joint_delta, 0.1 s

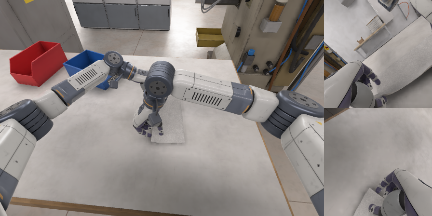R joints 75 12 -79 99 78 -86 -7, 432 56 28, 2 -38 -92, -2 92 -38, 16, tips 15 25 125, 15 69 125, 6 43 74, -10 40 66, -21 39 60. L joints 66 30 -65 66 120 -64 -70, 625 60 27, 1 -38 -92, -2 92 -39, 16, tips 15 -25 124, 15 -69 125, 6 -43 74, -10 -40 66, -21 -39 59. Torso joints 641. Base. Camera 129 6 489, 68 5 -73, 8 -100 0

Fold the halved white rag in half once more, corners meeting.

R506494505498505494503499t500500500i500500500m500500500r500500500l500500500 L505506503507501495507501t500500500i500501500m500500499r500500500l501500500 B500500500
